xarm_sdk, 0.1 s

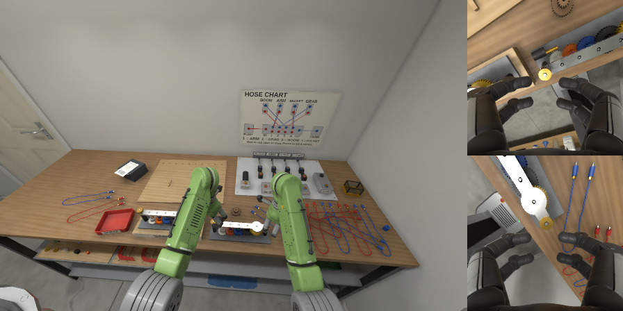R 463 -152 127, 1 0 -100, 85 -53 1, 37, tips 18 -27 131, 18 26 131, -18 26 130, -18 -26 131. L 477 110 130, 0 0 -100, -46 -89 0, 37, tips 18 27 131, 18 -27 131, -18 -26 131, -18 26 130. Base. Camera 118 3 779, 77 3 -63, 3 -100 0
right.set_servo_cartesian([463.2, -151.7, 127.5, 179.6, -0.1, 58.2])
right.set_gripper_position(251)
right.move_thumb(18.3, -26.8, 130.9)
right.move_index(18.4, 26.4, 130.6)
right.move_middle(-18.4, 25.7, 130.2)
right.move_ring(-18.4, -26.0, 130.7)
left.set_servo_cartesian([477.2, 109.9, 129.8, 180.0, 0.3, -27.7])
left.set_gripper_position(251)
left.move_thumb(18.2, 26.6, 130.7)
left.move_index(18.4, -26.6, 130.6)
left.move_middle(-18.4, -26.0, 130.7)
left.move_ring(-18.4, 26.0, 130.1)
base.move(0.0, 0.0, 0.0)

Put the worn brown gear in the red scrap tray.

right.set_servo_cartesian([442.4, -167.3, 136.1, 179.8, -0.1, 58.6])
right.set_gripper_position(250)
right.move_thumb(18.3, -27.7, 131.0)
right.move_index(18.4, 26.7, 130.7)
right.move_middle(-18.4, 25.2, 130.0)
right.move_ring(-18.4, -26.3, 130.8)
left.set_servo_cartesian([502.2, 83.8, 129.3, 179.6, 2.8, -5.7])
left.set_gripper_position(250)
left.move_thumb(18.2, 26.9, 130.8)
left.move_index(18.4, -26.9, 130.6)
left.move_middle(-18.4, -26.3, 130.8)
left.move_ring(-18.4, 26.3, 130.2)
base.move(0.0, 0.1, 0.0)
